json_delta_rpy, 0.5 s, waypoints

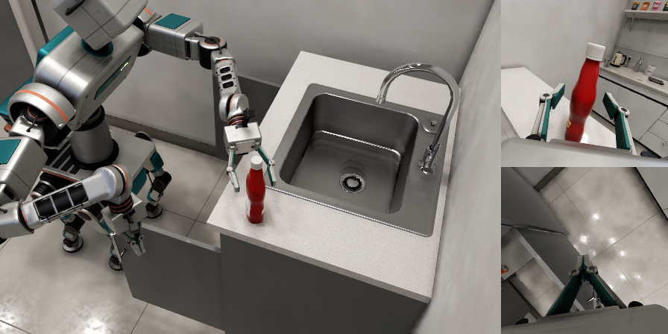R 562 -478 663, 16 -7 -98, -42 -91 0, 0. L 837 -285 871, 56 -81 -16, -82 -57 1, 88. Camera 1108 -1067 1848, -23 63 -74, 93 36 2

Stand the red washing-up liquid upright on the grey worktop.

{"right": {"position": {"x": 0.0, "y": 0.2, "z": 0.7}, "rotation": {"roll": 0.0, "pitch": -0.1, "yaw": 0.0}}, "left": {"position": {"x": -51.7, "y": 73.8, "z": 36.9}, "rotation": {"roll": 0.0, "pitch": -0.1, "yaw": -0.1}}}
